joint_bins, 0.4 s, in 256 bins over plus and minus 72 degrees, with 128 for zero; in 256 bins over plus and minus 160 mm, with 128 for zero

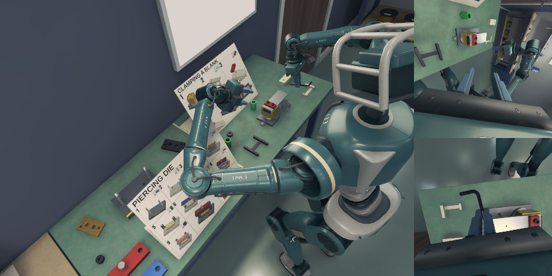R joints 103 39 -103 91 -70 98 30, 450 -205 964, -27 -7 -96, -35 94 3, 6. L joints 92 63 -75 109 -46 65 -136, 422 128 1107, 1 -82 -57, 0 -57 82, 41. Torso joints 357. Base. Camera -170 618 1814, 57 -28 -77, -56 -82 -12

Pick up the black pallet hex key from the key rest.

133 124 130 124 154 117 198 0 128 128 128 128 128 128 128 94 129 128 128 128
